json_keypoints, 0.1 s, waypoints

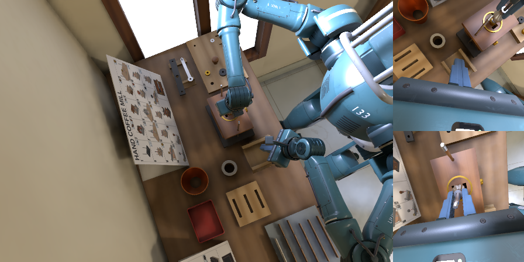R 393 -178 162, 0 -26 -97, -100 0 0, 17. L 350 9 186, 36 -41 -84, -74 -67 1, 0. Base. Camera 576 215 1241, -3 -31 -95, -93 37 -9
{"right": {"points": [393.0, -146.7, 277.8, 411.9, -177.5, 161.9, 375.0, -177.6, 161.7]}, "left": {"points": [307.1, 58.2, 286.5, 343.1, 2.5, 186.0, 357.9, 15.9, 185.9]}, "base": [0.0, 0.0, 0.000]}

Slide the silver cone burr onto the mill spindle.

{"right": {"points": [394.5, -147.3, 265.3, 408.0, -178.6, 149.4, 380.5, -178.6, 149.5]}, "left": {"points": [307.3, 57.5, 286.5, 342.4, 1.9, 185.6, 358.0, 16.0, 185.4]}, "base": [0.0, 0.3, 0.000]}
